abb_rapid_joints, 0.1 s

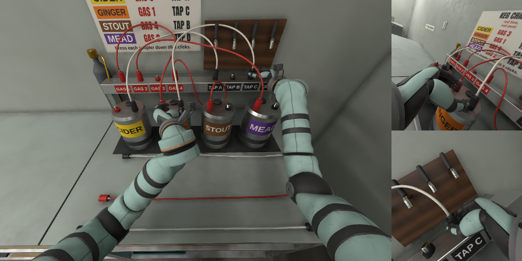R joints 63 19 15 70 43 -50 75, 807 -249 274, 64 75 -19, 76 -64 3, 15, tips 16 28 104, 18 55 105, 4 55 106. L joints 51 6 -30 115 -1 -120 162, 599 59 253, 91 -28 -31, -31 -95 -3, 33, tips 13 -16 104, 18 -62 105, 4 -61 105. Torso joints 177. Base. Head 0 32. Camera 212 -20 536, 71 1 -71, 0 -100 -1
T_ROB_R: MoveAbsJ [63.5,18.8,15.4,70.1,43.0,-49.8,74.8], vmax, fine, tool0;
T_ROB_R: g_MoveTo 15.1;
T_ROB_R: Set_thumb [16.3,27.5,104.1];
T_ROB_R: Set_index [18.3,55.1,105.3];
T_ROB_R: Set_middle [4.2,55.4,105.7];
T_ROB_L: MoveAbsJ [50.5,5.9,-29.7,115.4,-0.8,-120.0,162.1], vmax, fine, tool0;
T_ROB_L: g_MoveTo 32.7;
T_ROB_L: Set_thumb [13.2,-16.4,104.3];
T_ROB_L: Set_index [18.1,-62.0,104.9];
T_ROB_L: Set_middle [3.9,-61.4,104.7];
Set_torso [176.7];
Set_base [0.0,0.0,0.0];
Set_head [0.0,31.9];

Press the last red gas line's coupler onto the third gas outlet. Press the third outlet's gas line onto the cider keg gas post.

T_ROB_R: MoveAbsJ [62.8,18.8,15.3,69.6,43.4,-49.5,74.1], vmax, fine, tool0;
T_ROB_R: g_MoveTo 0.2;
T_ROB_R: Set_thumb [17.7,58.6,88.4];
T_ROB_R: Set_index [16.6,30.4,94.1];
T_ROB_R: Set_middle [3.9,44.4,101.7];
T_ROB_L: MoveAbsJ [50.8,5.9,-29.6,115.1,-0.7,-120.0,162.1], vmax, fine, tool0;
T_ROB_L: g_MoveTo 32.5;
T_ROB_L: Set_thumb [13.0,-16.5,104.3];
T_ROB_L: Set_index [18.1,-61.8,104.9];
T_ROB_L: Set_middle [3.9,-61.3,104.7];
Set_base [-0.2,0.1,0.0];
Set_head [-0.1,31.9];
